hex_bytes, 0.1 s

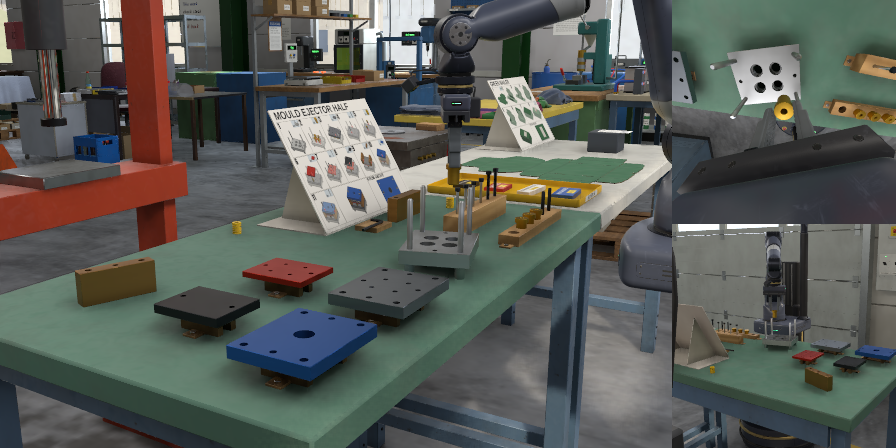R 215 206 1358, 1 100 0, 10 0 100, 27. Base. Camera 1252, 0 23 97, 100 1 0

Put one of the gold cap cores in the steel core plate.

89E76C8AE80B80178DD6A800800800
